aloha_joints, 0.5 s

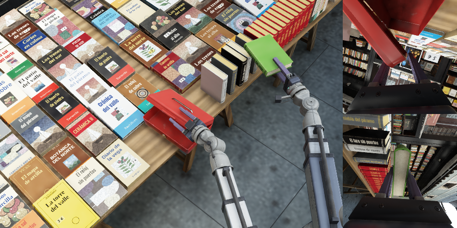R joints 50 44 36 90 -27 1, 574 -638 236, 91 -41 0, 0 -1 100, 31. L joints -37 86 101 -52 -29 78, 744 -229 165, 93 -21 -30, 9 93 -36, 47. Torso joints 468. Camera 69 518 1679, 38 -40 -83, -75 -66 -3
[-0.637, 0.086, 0.101, -0.910, -0.514, 1.361, 0.59, 0.881, 0.044, 0.036, 1.564, -0.463, 0.009, 0.39, 0.468]

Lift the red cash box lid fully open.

[-0.708, 0.097, 0.113, -1.197, -0.626, 1.454, 0.56, 0.881, 0.044, 0.036, 1.585, -0.463, -0.009, 0.00, 0.468]
